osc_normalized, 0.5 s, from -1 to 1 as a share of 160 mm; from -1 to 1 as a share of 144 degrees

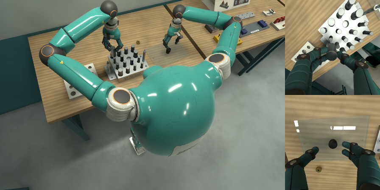R 398 -274 953, -7 -1 -100, -5 100 0, 60, tips 0 -45 145, 12 32 147, -12 32 147. L 401 128 1070, 0 0 -100, -71 -70 0, 18, tips 0 18 145, 12 -18 146, -12 -17 147. Base. Camera -211 302 1771, 37 -26 -89, -43 -90 8

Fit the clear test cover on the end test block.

[0.024, -0.006, -0.142, 0.002, -0.023, 0.006, 0.36, 0.000, 0.057, -0.003, 0.000, -0.022, -0.002, 0.000, -0.022, -0.002, 0.132, -0.572, -0.299, 0.000, 0.000, 0.000, 0.95, 0.000, 0.000, 0.000, 0.000, 0.000, 0.000, 0.000, 0.000, 0.000, 0.000, 0.000, 0.000]
